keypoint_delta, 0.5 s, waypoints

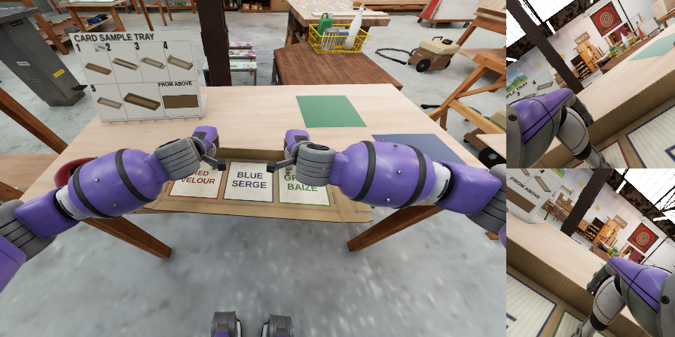R 113 397 379, 1 93 36, 6 -36 93, 51, tips 16 -13 122, 22 52 123, 5 52 123, -13 54 119. L -123 397 393, 3 93 37, -5 37 -93, 50, tips 17 11 123, 19 -55 122, 5 -53 125, -12 -56 119. Base. Camera 1273, 0 78 62, 100 0 0

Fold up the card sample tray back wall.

R499510497504492524501504487t502504501i499491496m500494497r502491496 L501511496500492523498505486t500496501i501515493m500507496r501506497 B500500500
